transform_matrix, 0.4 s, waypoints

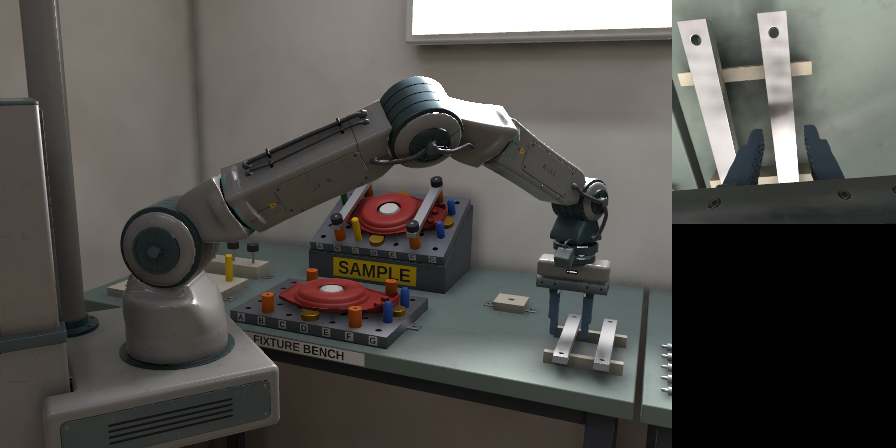R 683 -152 41, 0 0 -100, -61 79 0, 38. Base. Camera -140 -925 455, 44 87 -22, 90 -45 0
matrix: -0.790 -0.614 -0.001 0.683 -0.614 0.790 0.001 -0.152 0.001 0.001 -1.000 0.041; gripper: 0.038
base: 0.000 0.000 0.000

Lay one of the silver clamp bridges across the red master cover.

matrix: -0.792 -0.611 0.007 0.683 -0.611 0.792 -0.001 -0.152 -0.004 -0.005 -1.000 0.034
